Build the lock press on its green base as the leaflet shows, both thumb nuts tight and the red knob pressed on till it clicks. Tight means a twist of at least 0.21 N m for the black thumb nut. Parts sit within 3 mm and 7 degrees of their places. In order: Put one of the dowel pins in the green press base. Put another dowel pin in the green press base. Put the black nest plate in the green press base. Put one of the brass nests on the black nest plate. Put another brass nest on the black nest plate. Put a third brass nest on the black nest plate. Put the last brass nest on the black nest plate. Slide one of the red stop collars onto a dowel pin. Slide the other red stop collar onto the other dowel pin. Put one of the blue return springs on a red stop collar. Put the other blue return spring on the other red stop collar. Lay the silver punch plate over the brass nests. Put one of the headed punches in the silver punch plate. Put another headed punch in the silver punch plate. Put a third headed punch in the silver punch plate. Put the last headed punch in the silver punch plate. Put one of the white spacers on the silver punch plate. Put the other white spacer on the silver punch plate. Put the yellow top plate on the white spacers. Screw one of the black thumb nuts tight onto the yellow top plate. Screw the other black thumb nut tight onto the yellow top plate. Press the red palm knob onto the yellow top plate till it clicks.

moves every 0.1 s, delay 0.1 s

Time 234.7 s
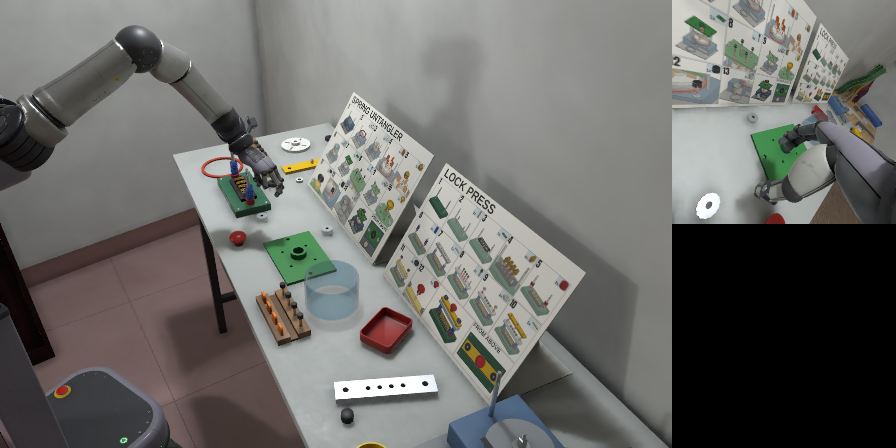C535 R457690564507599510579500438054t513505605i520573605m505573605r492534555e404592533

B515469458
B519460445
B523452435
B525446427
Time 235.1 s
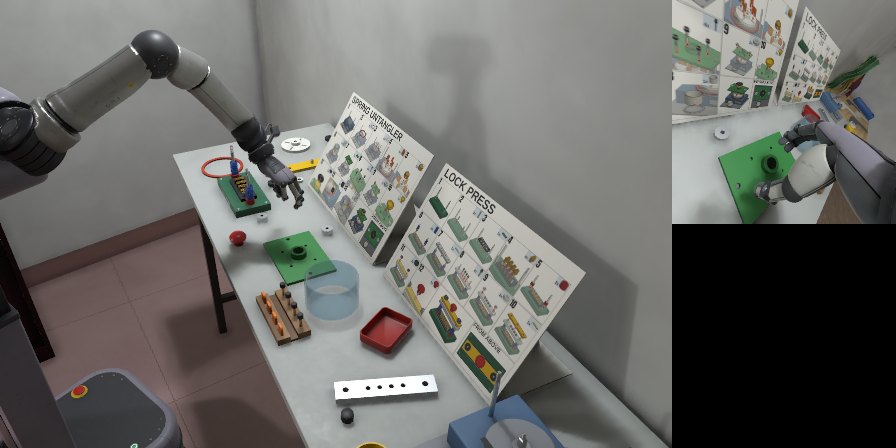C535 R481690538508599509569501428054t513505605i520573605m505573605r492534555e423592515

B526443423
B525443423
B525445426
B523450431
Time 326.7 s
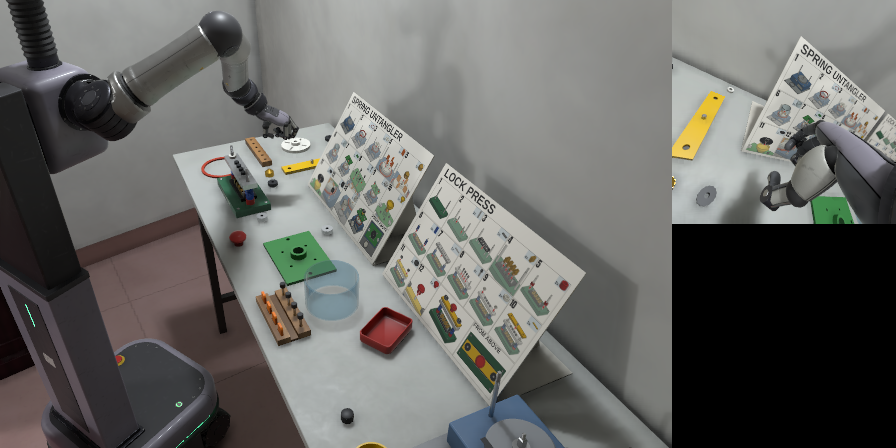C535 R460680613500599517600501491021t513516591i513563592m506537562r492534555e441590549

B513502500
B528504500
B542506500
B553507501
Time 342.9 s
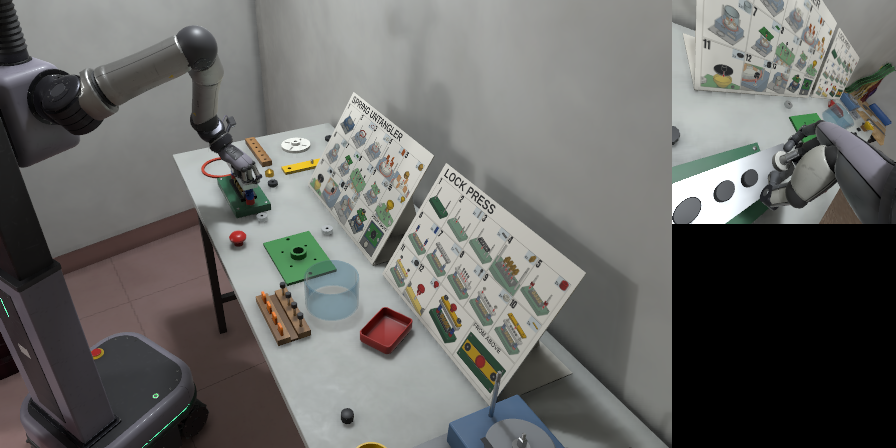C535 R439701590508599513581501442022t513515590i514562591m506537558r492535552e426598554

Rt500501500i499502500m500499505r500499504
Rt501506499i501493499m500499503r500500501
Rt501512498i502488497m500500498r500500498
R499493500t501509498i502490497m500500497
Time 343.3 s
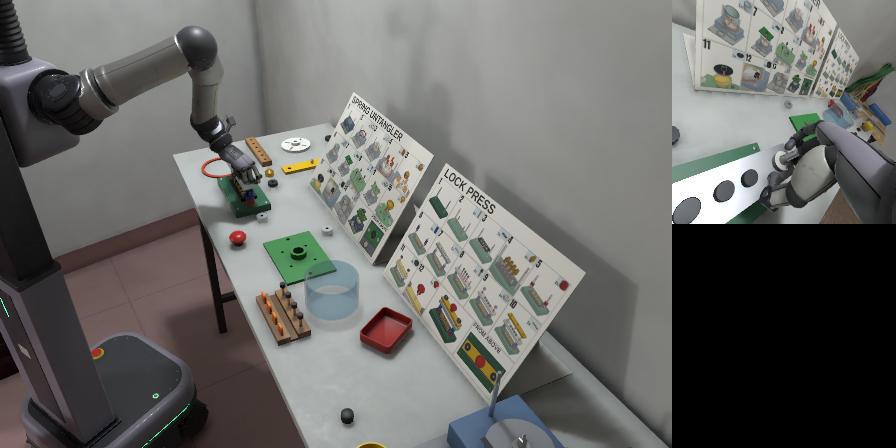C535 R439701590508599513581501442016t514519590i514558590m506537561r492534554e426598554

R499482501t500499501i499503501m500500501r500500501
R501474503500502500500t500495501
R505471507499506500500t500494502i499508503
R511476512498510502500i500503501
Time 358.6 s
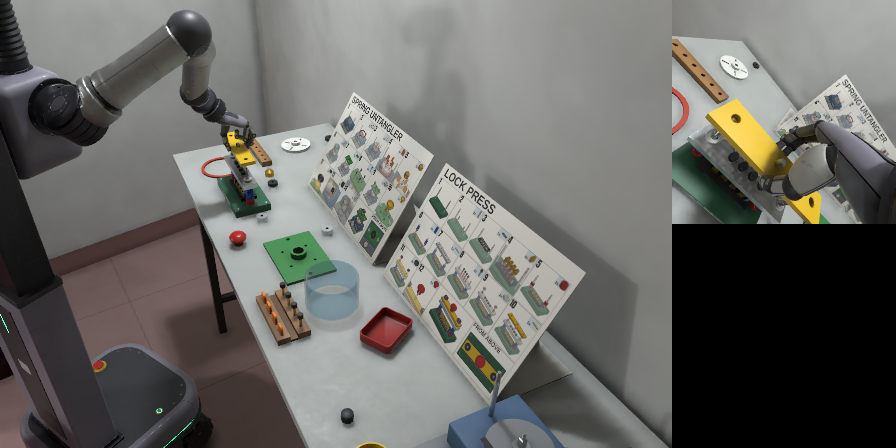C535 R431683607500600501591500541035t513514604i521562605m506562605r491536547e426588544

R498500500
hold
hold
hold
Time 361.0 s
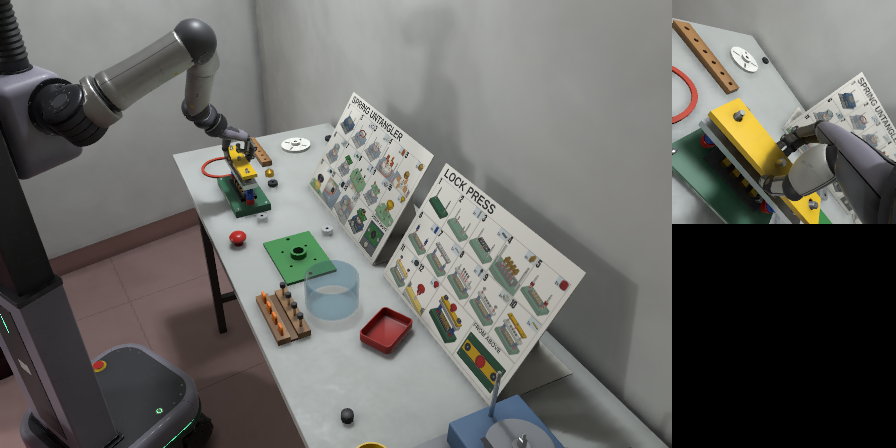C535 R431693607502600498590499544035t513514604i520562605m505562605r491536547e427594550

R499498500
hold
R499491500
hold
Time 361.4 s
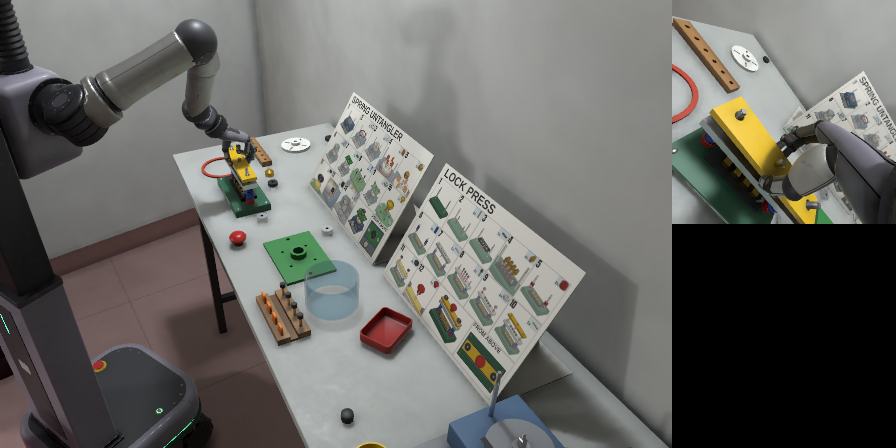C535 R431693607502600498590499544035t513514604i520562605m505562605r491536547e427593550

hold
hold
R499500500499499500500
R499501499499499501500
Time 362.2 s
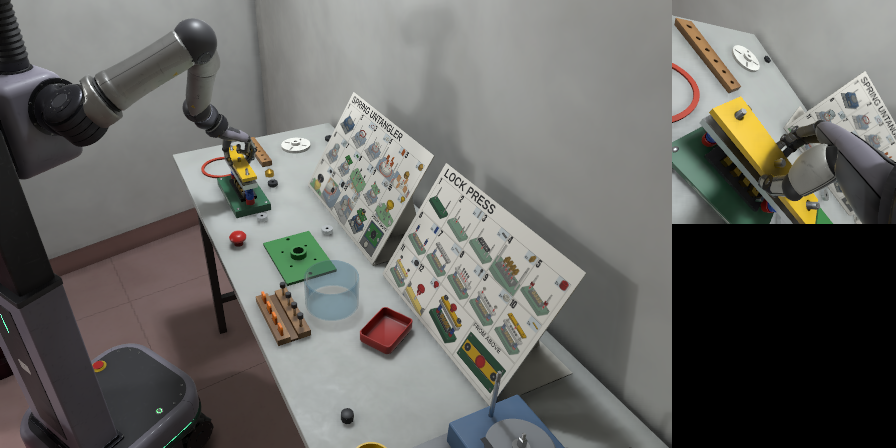C535 R431693607501600497589500545035t514514604i520562605m505561605r491536547e427594550

R498498501
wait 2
R498499500
R498499499
hold
R499499498
R500499499
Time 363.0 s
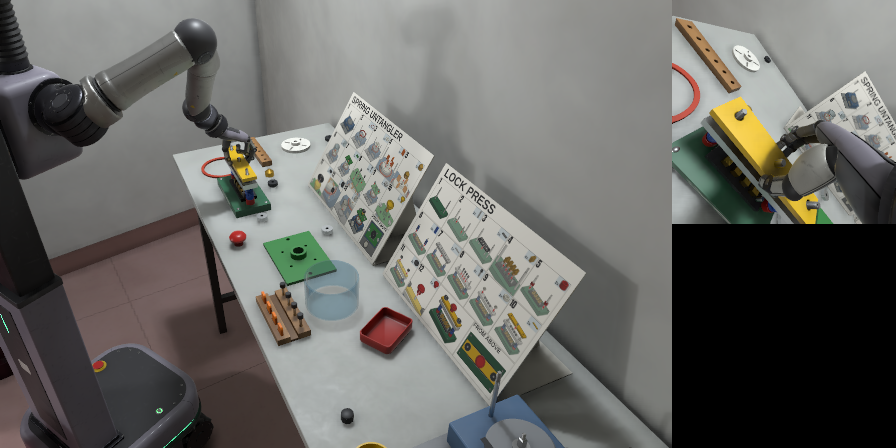C535 R431693607501600497589500545035t514514604i520562605m505561605r491536547e427594550

hold
R499498500
hold
Rt498519496i499491499m500492497
hold
R499499500
hold
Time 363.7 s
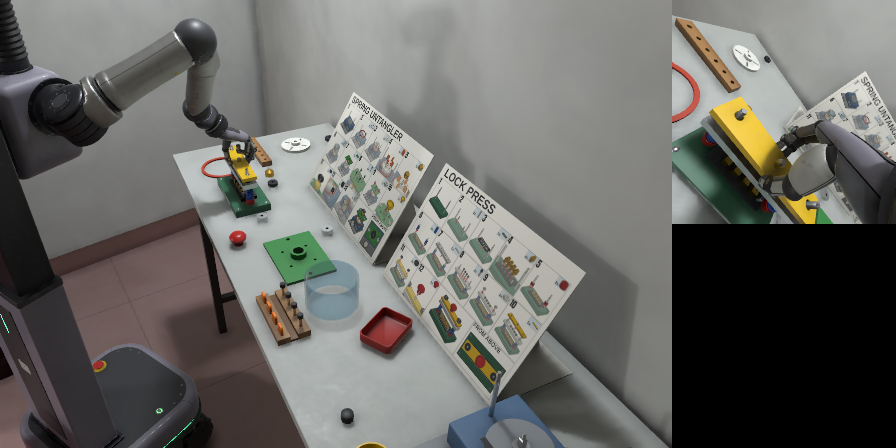C535 R431693607501600497589500545035t513514604i520562606m505561605r491536547e427593550

hold
hold
R499499500
R499501500
R499503500
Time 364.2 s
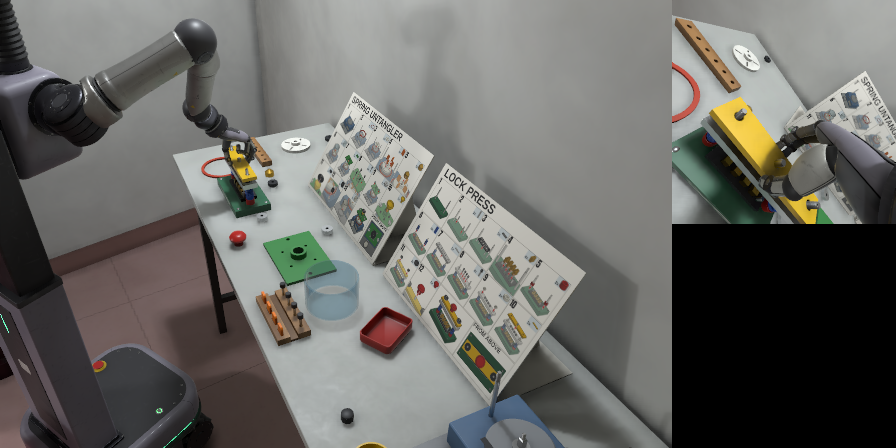C535 R431694607501600497589500545035t513514604i520562606m505561605r491536547e427594550

R499505500
R499504500
hold
hold
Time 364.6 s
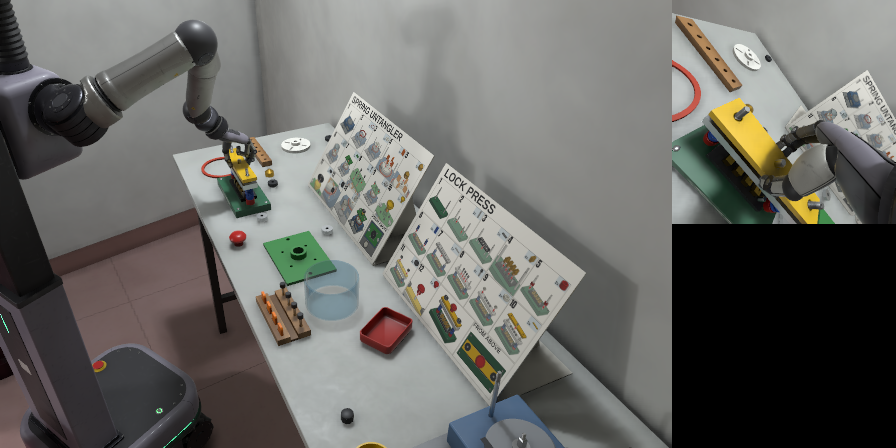C535 R431695607501600497589500545035t513514604i520562606m505561605r491536547e427595551

R499501500t499516497i499492498m500493498
Rt499507499i500497499m500497499
Rt500499500i500501500m500501500
Rt500498500i500502500m500502500
Rt500497500i500503500m500503500
Rt500496500i500504500m500504500
Rt500495500i500507500m500506500r500499503
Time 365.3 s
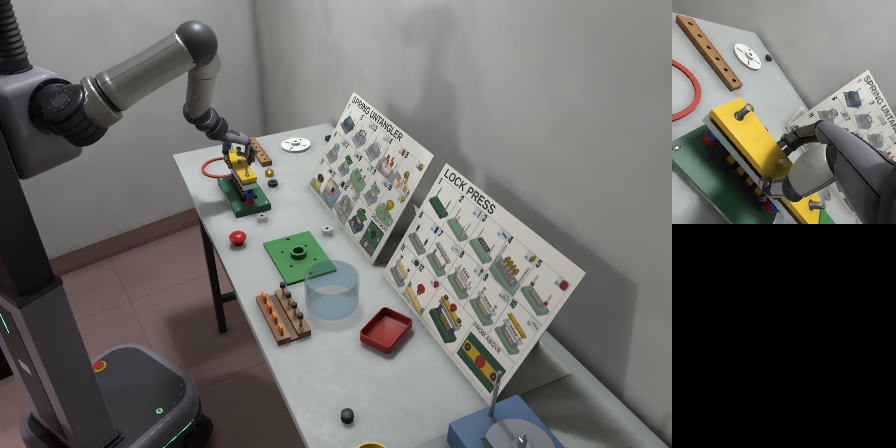C535 R431695607501600497589500545040t513511604i520564605m505564605r491536547e427595551

R499499500t500497500m500505500r501498505
Rt500499500i500503500r501498506
Rr500499505
Rm500501500r500500504
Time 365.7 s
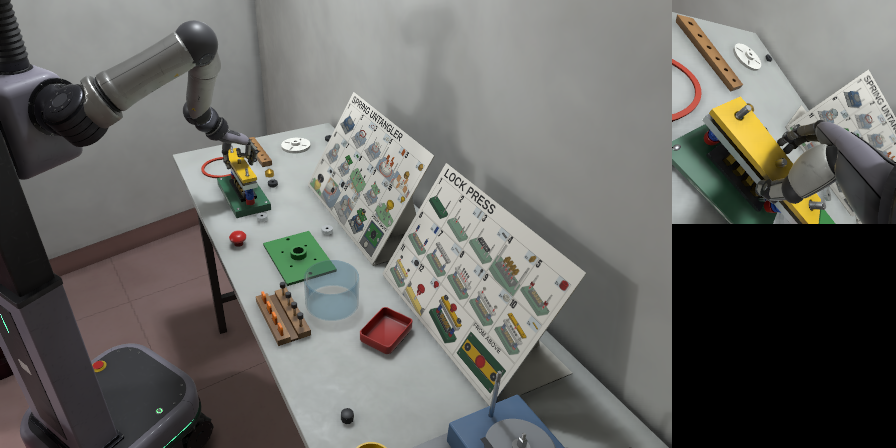C535 R431695607501600497589500545049t513508604i520570605m505569605r492534552e427595551

hold
R499498500
R499486500
R499471500
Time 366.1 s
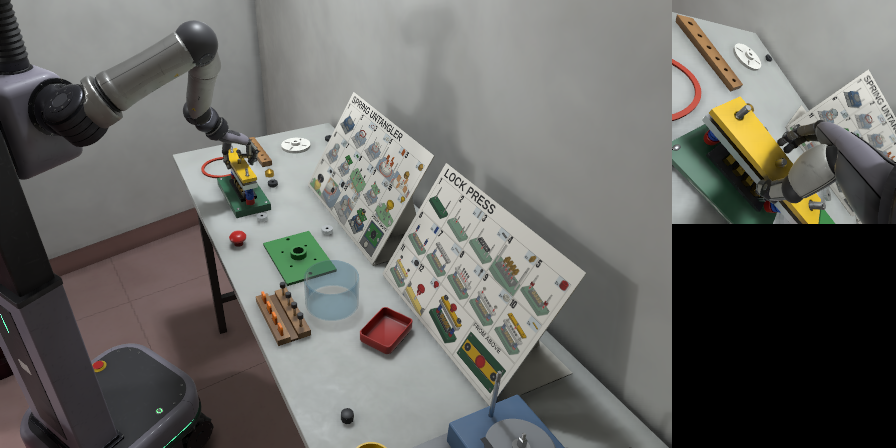C535 R431695607501600497589500545049t513508604i520570605m505570605r492534555e427594551

R502464503500505500500
R505467505500510500500
R509478509501517500500
R512489510501521500500
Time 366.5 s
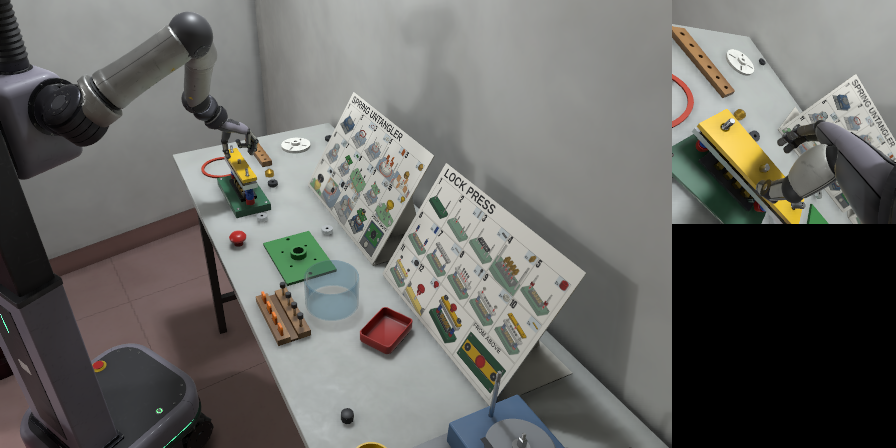C535 R432685608501600497592500540049t513508604i520570605m505570605r492534555e425588548

R514498511501524500500
R514503512500525500500
R515504512500525499500
R514505513500525499500
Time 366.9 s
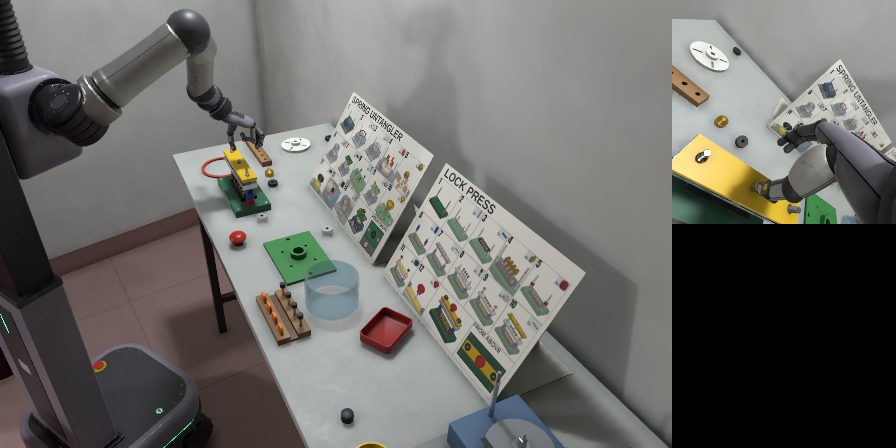C535 R438685612500600498599500511049t513508604i520570605m505570605r492534555e423591554

R515505512501525499500
R514505512501526500500
R514506511501526500500
R513507511501526500500
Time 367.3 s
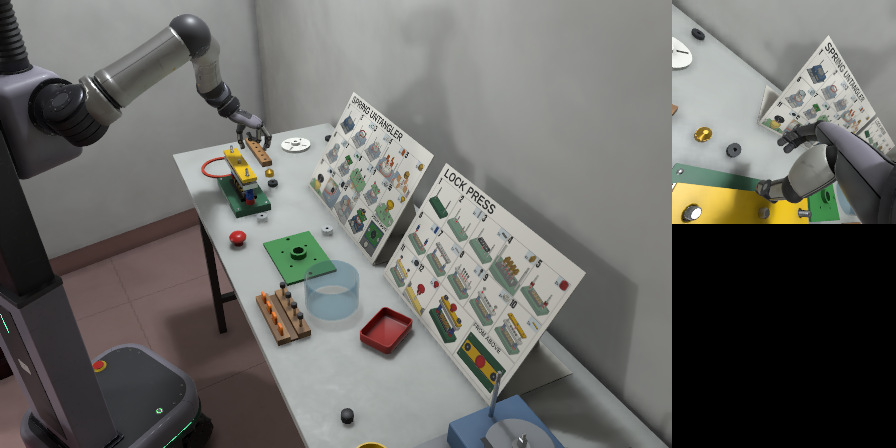C535 R443687616500600499599500483049t513508604i520570605m505570605r492534555e422596561

R512508510501525499500
R510508509501525499500
R509509508501525499500
R509512507501525500500
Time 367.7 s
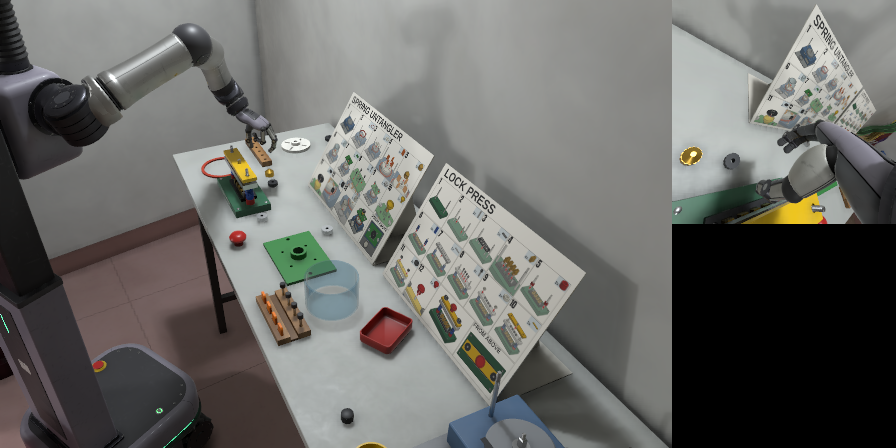C535 R447689619500600500590500456049t513508604i520570605m505570605r492534555e420603567

R510526508501519500500
R511543509500511500500
R509554507
R505555504
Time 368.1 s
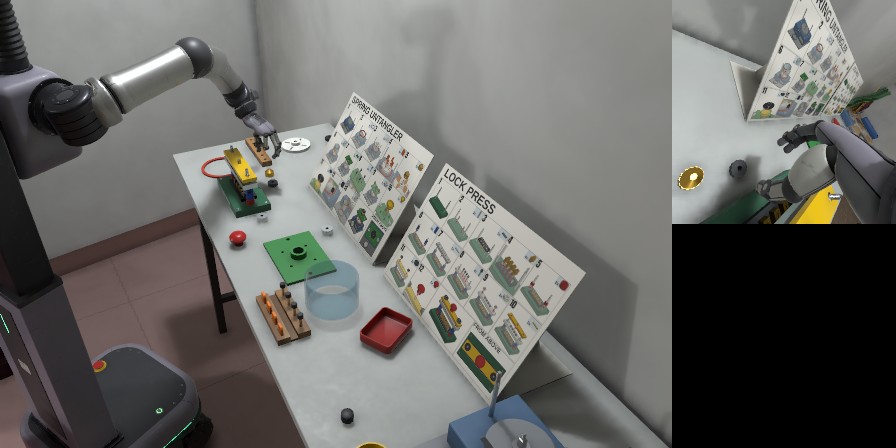C535 R450698622500600500582500442049t513508604i520570605m505570605r492534555e417616573

R501541502
R500523500
R499508500
hold
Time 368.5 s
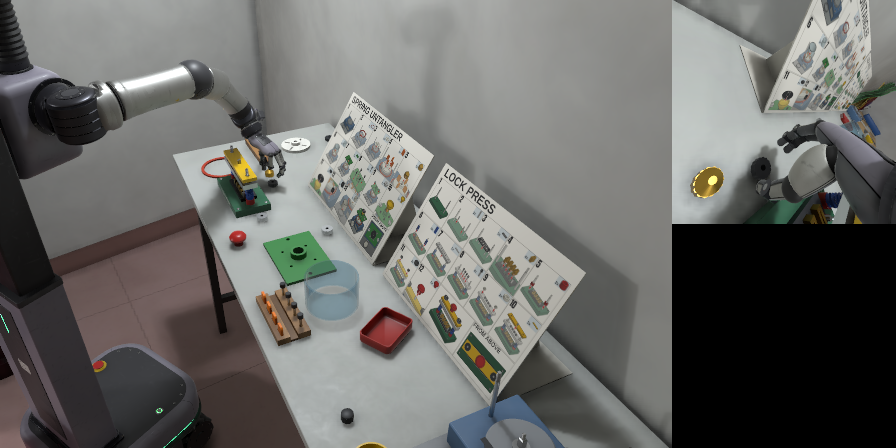C535 R451711623500600500581500442049t513508604i520570605m505570605r492534555e416624576

hold
hold
hold
R499510498t500501500
R500519496t500511500i499495500m500495500r500500499
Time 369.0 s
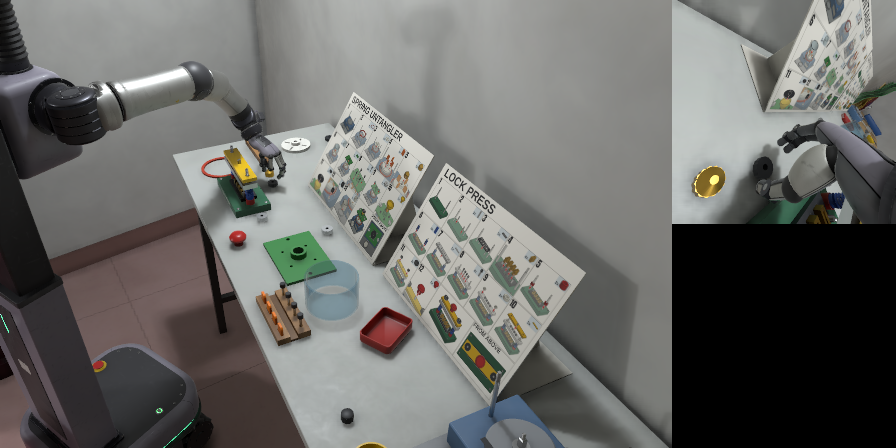C535 R451712622500600500581500442049t513508604i520570605m505570605r492534555e416625576

R500524496500501500500t500504500i500497500m500497500r500500501
R499521497t500511499i499494499m500495499r500500499
R499513499t500498500i500499500m500499500r500500501
hold
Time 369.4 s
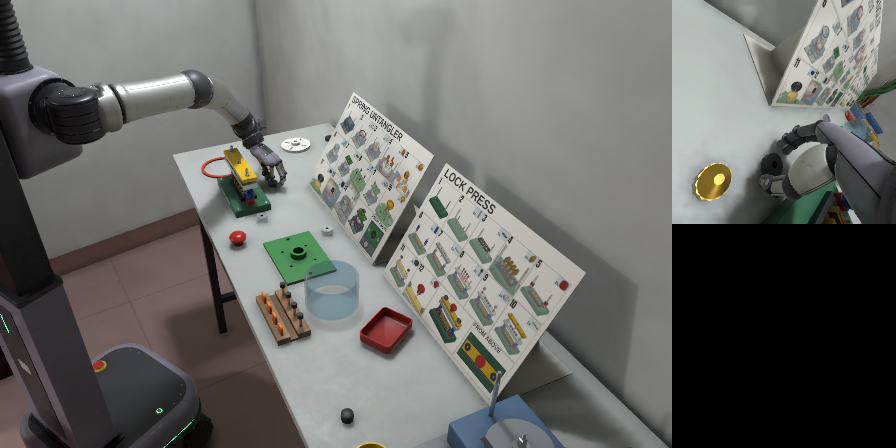C535 R451719621500600500581500441037t513516604i520565605m505566605r492534555e414630576

hold
Ri500501500m500501500
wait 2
Rt500505500i500495500m500495500
Rm500495500
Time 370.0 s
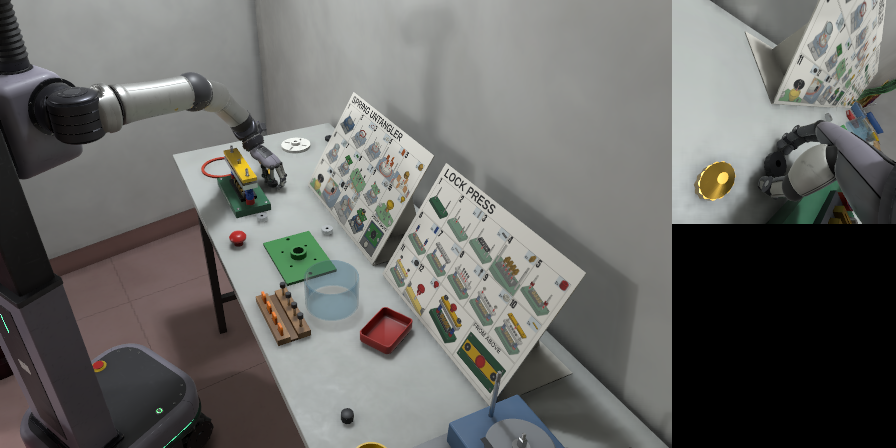C535 R451719622500600500581500441038t513514605i520565605m505565605r492534556e414631576

Rt500505500i500495500
Rt500505500i500495500m500495500
Rt500504500i500495500
Rt500504500i500495500m500496500
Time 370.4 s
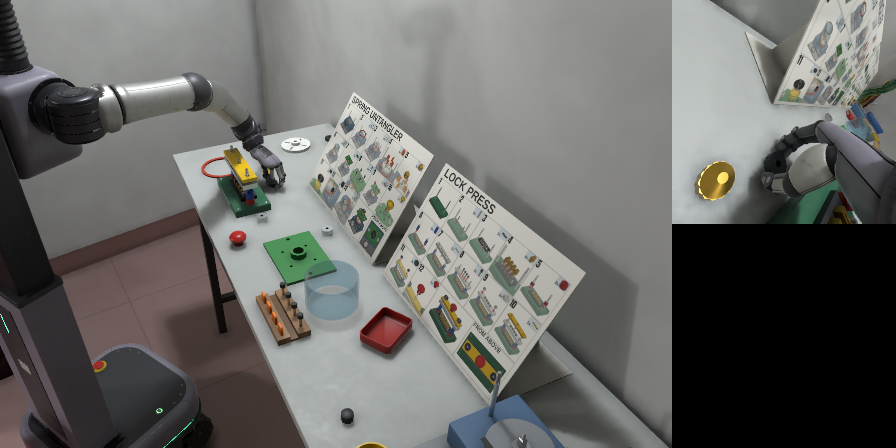C535 R451719622500600500581500441027t513519605i520558605m505559605r492534556e414631576

Rt500505500i500495500m500495500
Rt500505500i500495500
Rt500501500i500499500m501500500
Rt500506498i500498499m500499499r500500499
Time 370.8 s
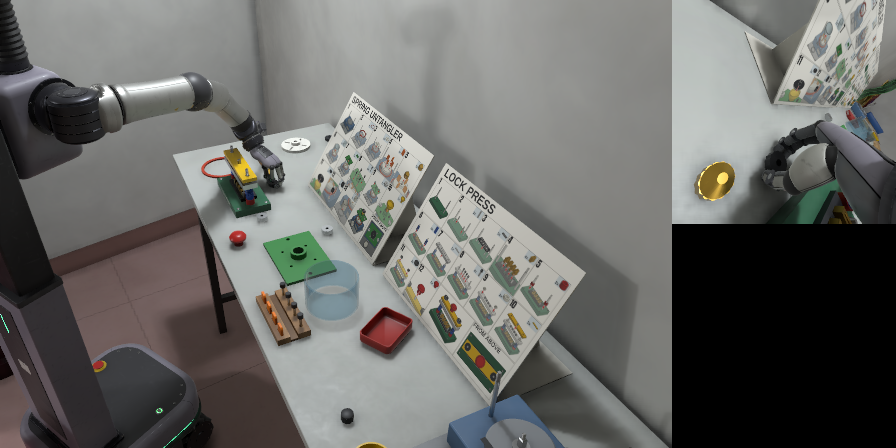C535 R451719622500600500581500441023t513520605i520556606m505557606r492534556e414631576

Rt500510497i499496498m500497498r500500497
hold
R499491499t501509498i499495499m500495499
R499477499r500500498
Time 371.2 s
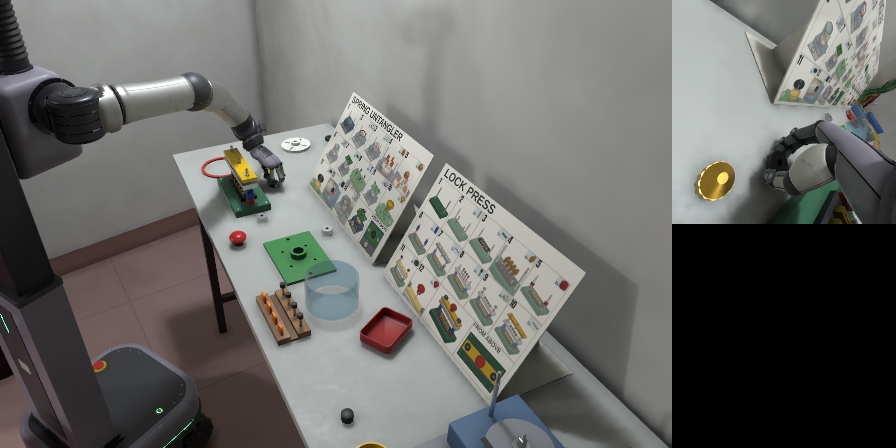C535 R451719621500600500581500441022t513522604i520556605m505558605r492534553e414631576

R499463500r500500498
R498456500r500500498
R499461500
R499474499r500500498
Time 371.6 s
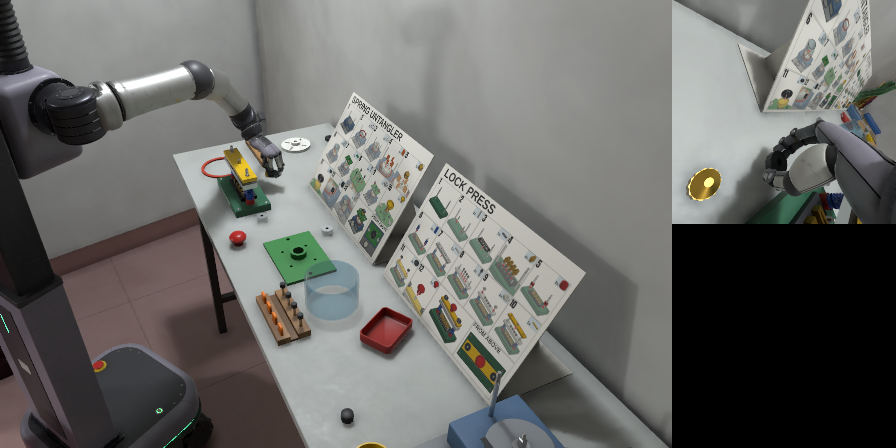C535 R451707622500600500581500441022t513522604i520556605m506557605r492534551e417621574

R499487499500500500500
hold
Rr500501498
hold
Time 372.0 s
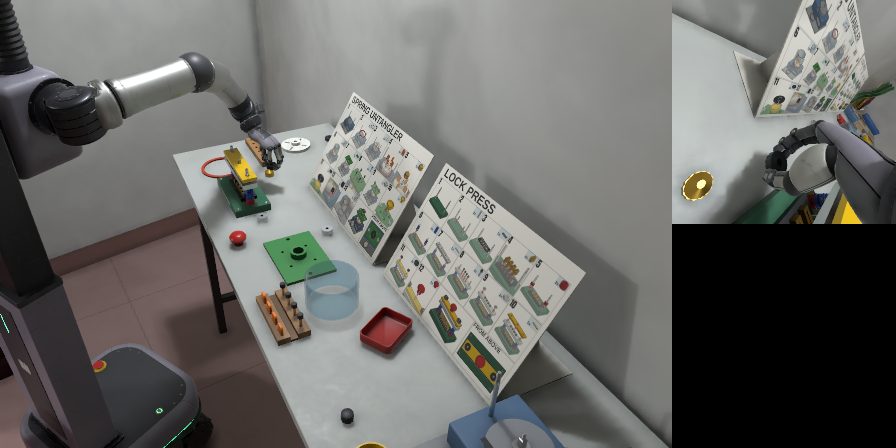C535 R451704621500600500581500441022t513522604i520556605m506557605r492535549e418618574

R499496500
R498484500
R496469500500499500500r500501499
R490458501500496499500
R483455501500492499500
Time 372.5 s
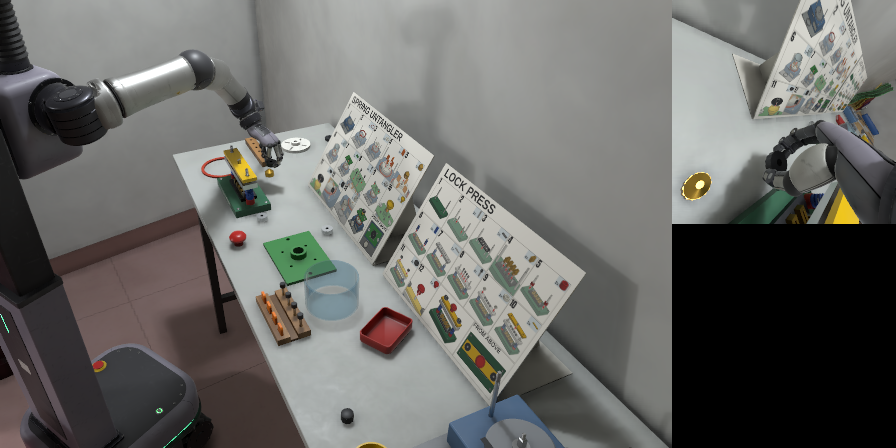C535 R451699622500600500581500442022t513522604i520556605m506557605r492536547e418613572

R479462501499486499500
R477470502499481499500
R475478502499478499500
R473483503499476499500
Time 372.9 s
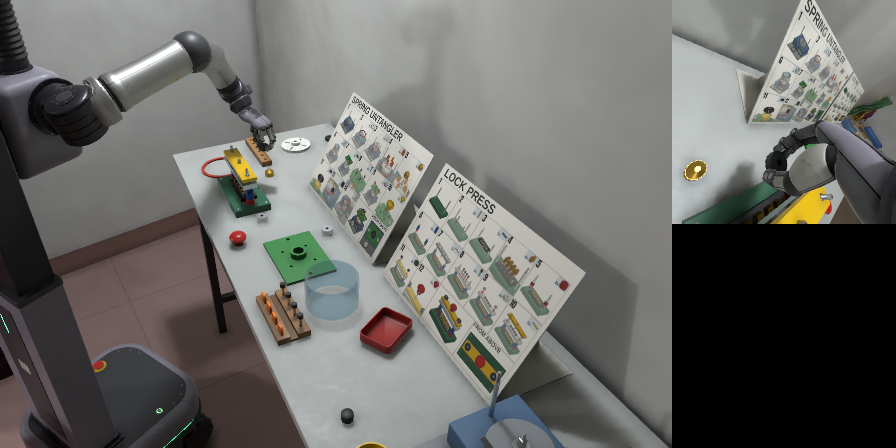C535 R445688622501600500589499455022t513522604i520556605m506557605r492536547e418602569

R470486503499476499500
R469487503499475499500
R468487503499475499500
R468487503499475499500
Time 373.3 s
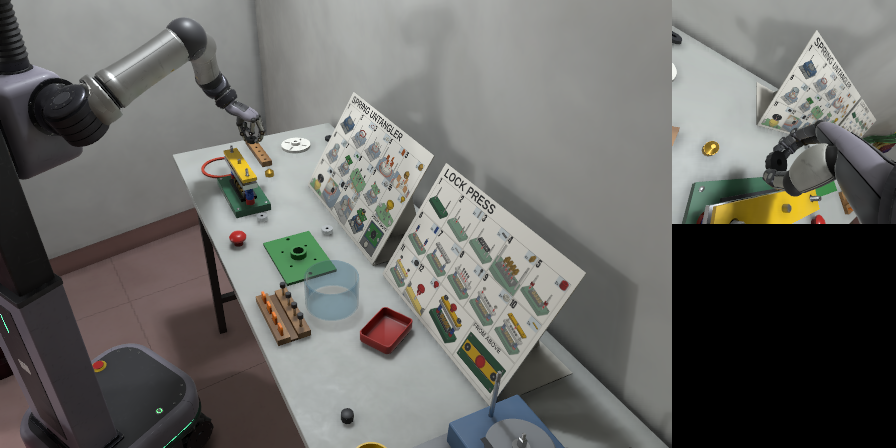C535 R435683623503600499599497484022t513522604i520556605m506557605r492536547e417595566

R467488503499476499500
R468490503499477499500
R474501503499481500500
R482512502500487500500
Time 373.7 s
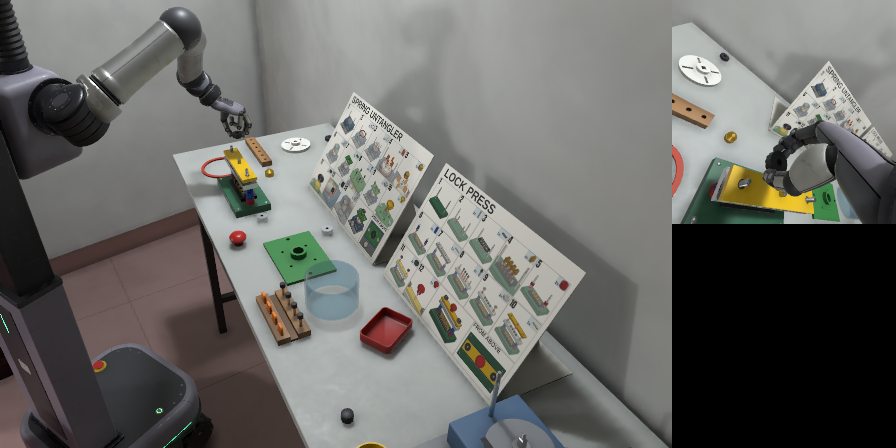C535 R426680624504600499600496507022t513522604i520556605m506557605r492536547e415590565

R490515501500492500500
hold
hold
R498500499500500500500
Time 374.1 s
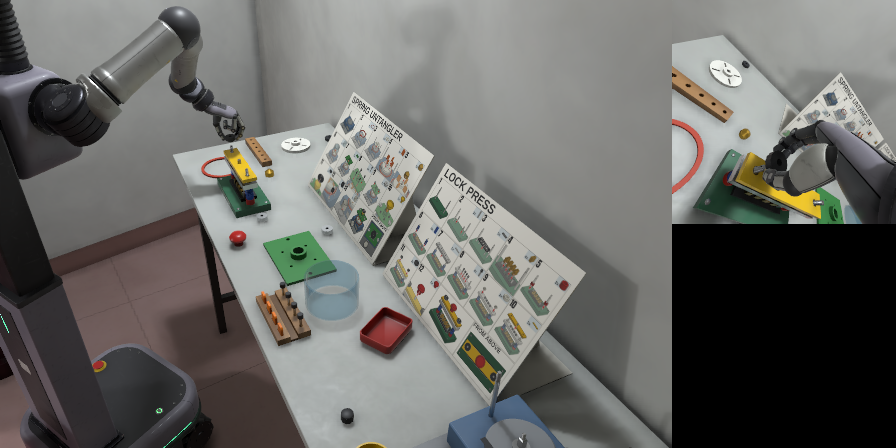C535 R423684625504600499599496516022t513522604i520556605m506557605r492536547e415592566

hold
hold
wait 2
Rm499495498
hold
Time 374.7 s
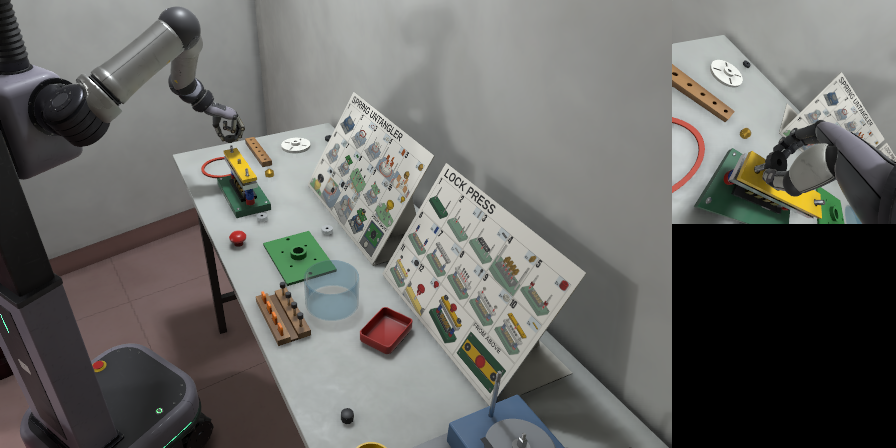C535 R423684624504600499599496516022t513522604i520556605m505557605r492536547e415592566

hold
R500501500
R500503500
R500505500
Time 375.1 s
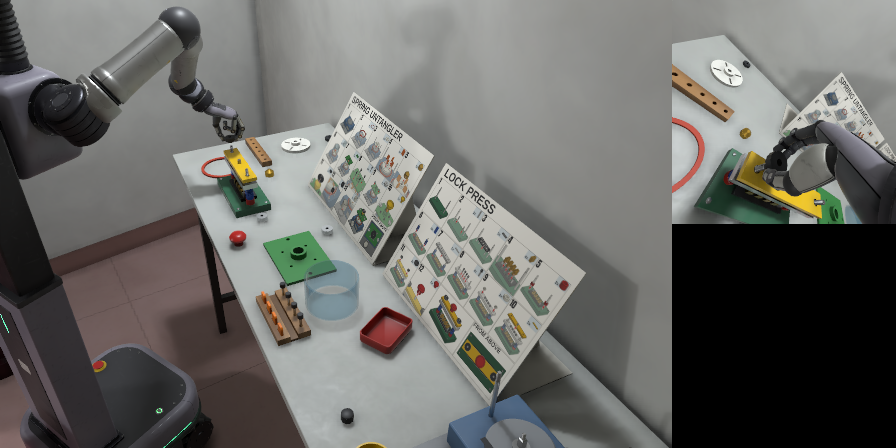C535 R423684624504600499599496516022t513522604i520556605m505557605r492536547e415592566

R499507500
R499507500
R499507500
R499507500
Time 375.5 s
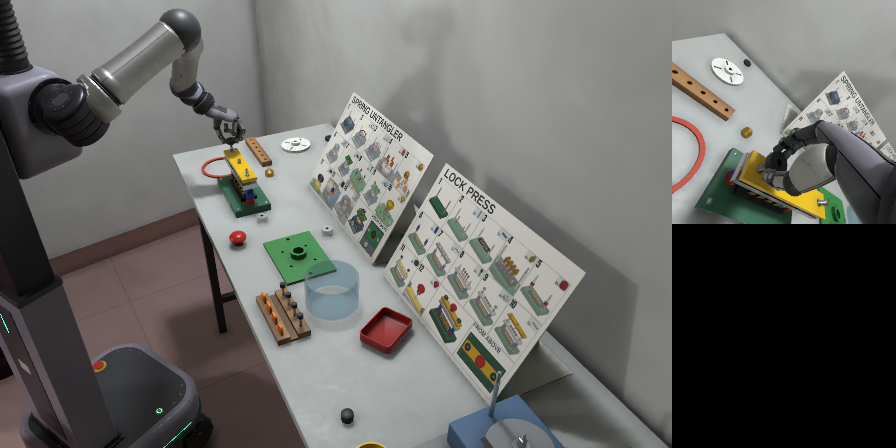C535 R423686624504600499599496516022t513522604i520556605m505557605r492536547e415593567

R499507500
R499507500
R499507500
R499507500
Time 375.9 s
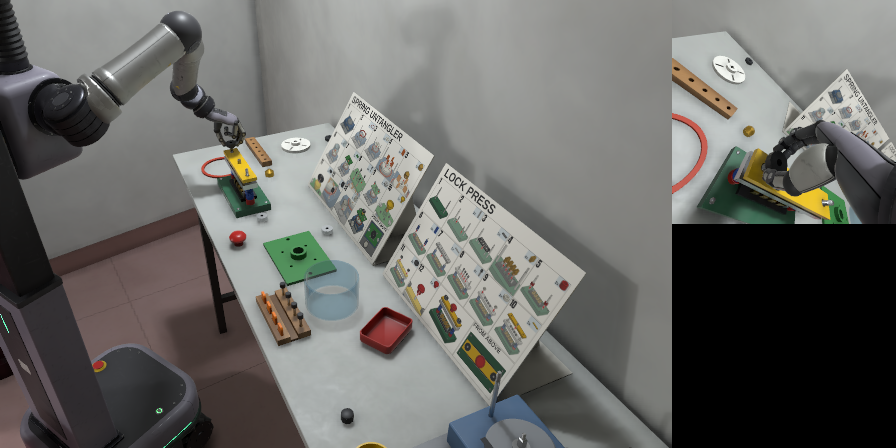C535 R423689625504600499599496516022t513522604i520556605m505557605r492536547e415595568

R499507500
R499505500
hold
hold
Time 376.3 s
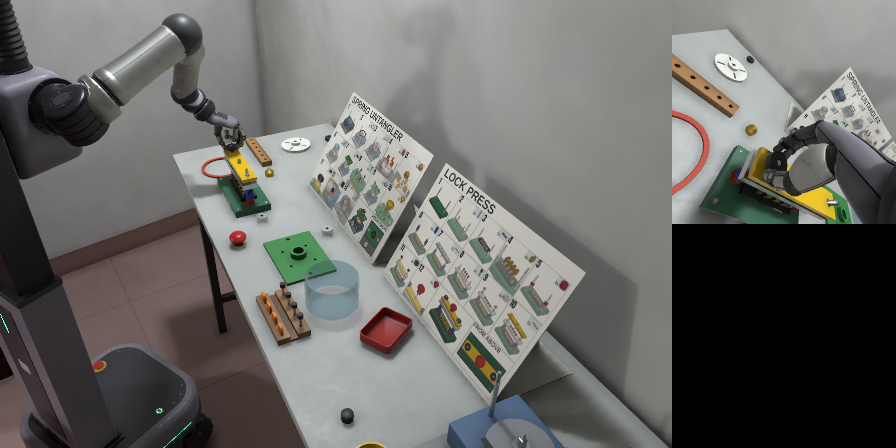C535 R423691625504600499599496516022t513522604i520555605m505557605r492536547e415596569

R504499500t501507499i500496499
R508497500t500503499i500498499m500498499
R513497500t500499500i500501500m500501500
R517497502t500500499i500503500m500503500
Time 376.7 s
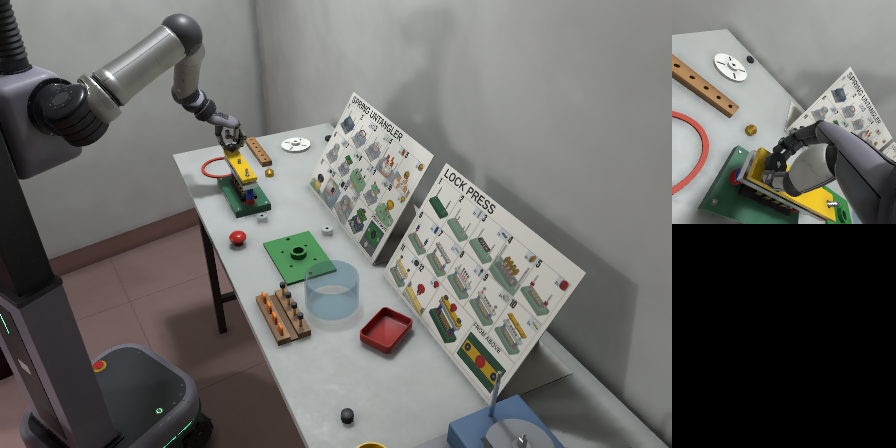C535 R425690625504600499599496516028t513515605i520555605m505556604r492536547e416596568

R518499507t500501500i500505501m500505501
R517499511t500504499i500505500m500505500
R517499513t500503499i500511500m500510500r500499503
R518499512t500499499i500517500m500516500r500499504
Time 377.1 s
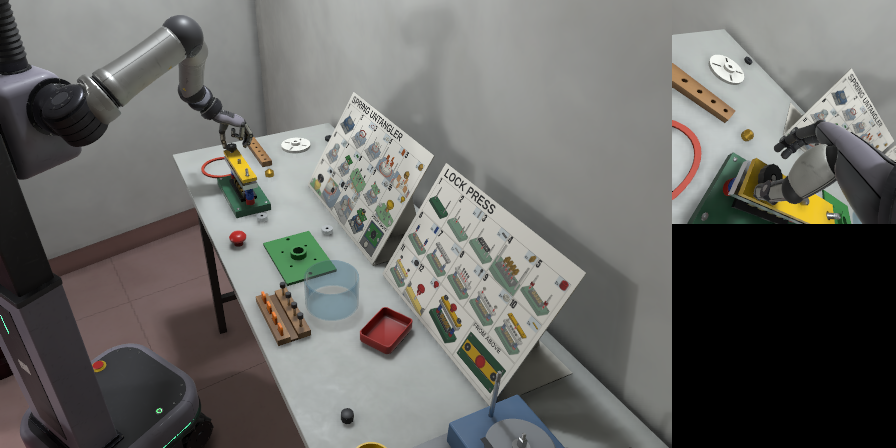C535 R429690628504600499599496516049t515502604i520563605m505564605r492535548e416597568

R520500507t499501500r500499504
R519500500t497501500r500499505
R516500493t496502500r500499504
R512499488t494504500m501501500r500499504
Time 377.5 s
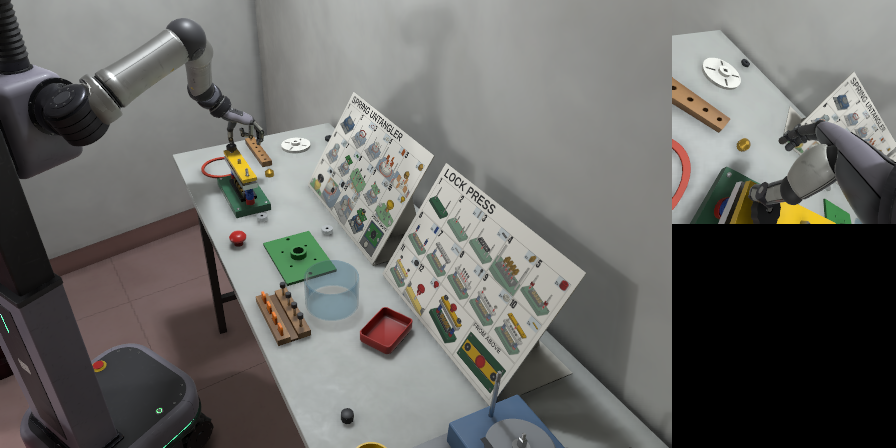C535 R434690629504600499599496516062t518501604i520575605m505575605r492534553e418598568

R507499484t492504500
R501499481t489503500
R493500482t489500500
R487500486t491496500
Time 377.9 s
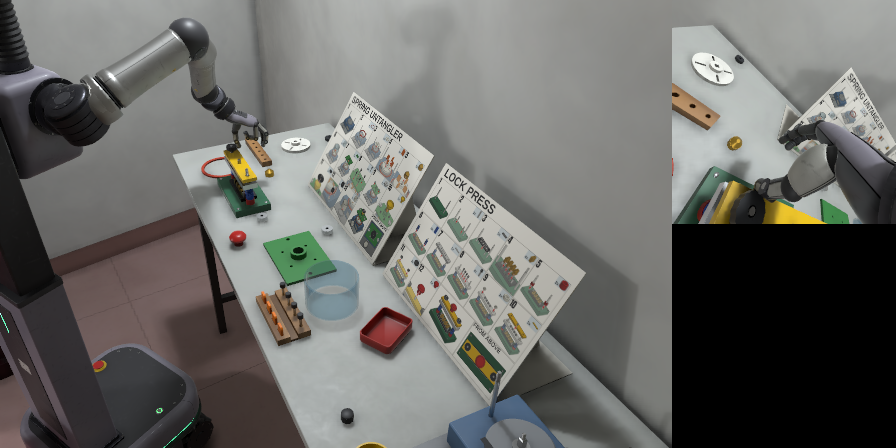C535 R436690624504600499599496515054t512509605i520575605m506576605r492534555e419597565

R483500493t494494499
R483499500t498494499
R484499506t501495499
R487499511t504495500
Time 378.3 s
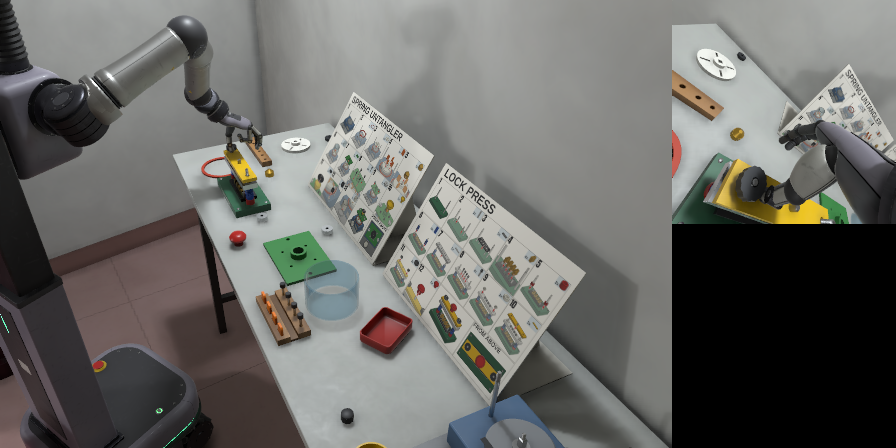C535 R431690623504600499599496516059t505503604i520575605m506576605r492534555e418596565

R492499515t506497501
R497499517t509498501
R504499517t511501501
R511499514t512504502
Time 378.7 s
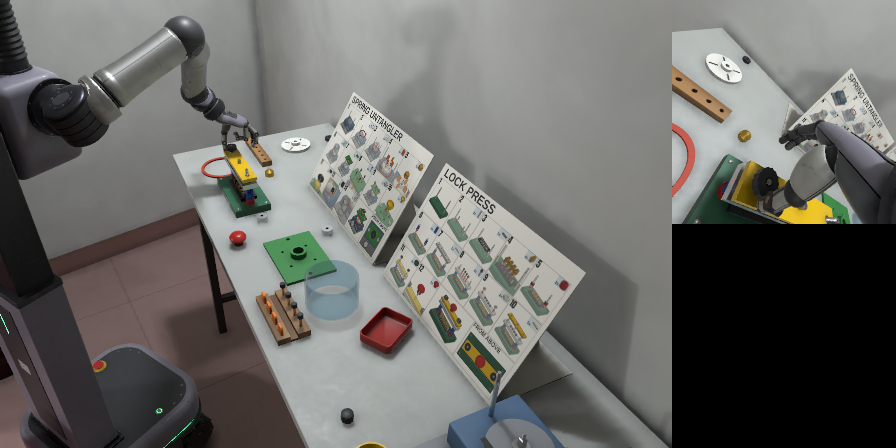C535 R429690627504600499599496516067t506496603i520575605m506576605r492534555e417597568

R516499509t511507501
R519500502t506509501
R516500494t502510501
R512499488t499507500
